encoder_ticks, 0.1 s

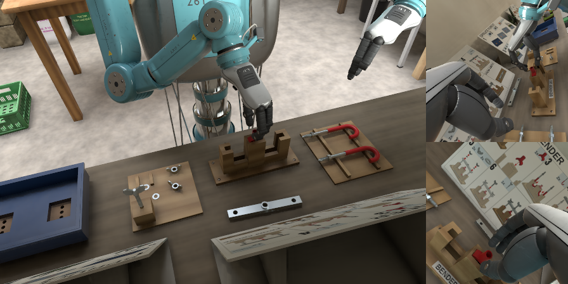R joints 36 4 -50 116 2 -104 42, 424 10 125, 2 2 -100, 98 20 2, 24, tips 15 27 125, 21 66 126, 4 66 125. L joints 63 82 -67 121 115 -39 -30, 402 235 200, 2 -32 -95, -58 77 -27, 10, tips 15 -29 125, 15 -64 125, 6 -44 75. Torso joints 359. Base. Camera 856 -161 565, -68 12 -72, 24 97 -6
2456,2089,1475,3373,2072,870,2530,24,15,27,125,21,66,126,4,66,125,2765,2979,1290,3421,3356,1607,1711,10,15,-29,125,15,-64,125,6,-44,75,359,0,0,2048

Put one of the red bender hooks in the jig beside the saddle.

2479,2209,1525,3462,2243,919,2506,24,15,27,125,21,66,126,4,67,125,2785,2926,1294,3396,3326,1510,1619,10,15,-29,125,14,-65,126,6,-44,74,359,0,0,2048
